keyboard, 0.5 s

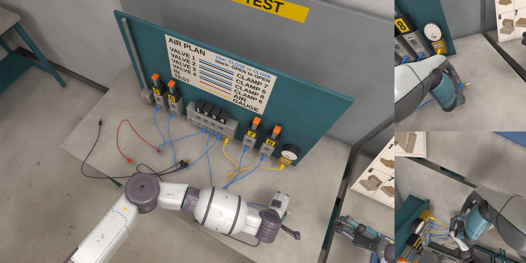R 498 997 153, -76 3 65, 3 100 -2, 8, tips 24 38 133, 26 79 136, 9 54 93. L 333 1122 205, 30 95 -7, -30 2 -95, 0, tips 24 -43 133, 27 -70 135, 8 -55 84. Base. Camera 1949, -3 88 47, 100 3 0

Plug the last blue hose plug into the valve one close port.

R> a2 w2 L> a3 r6 s2 thumb 0 -1 -1
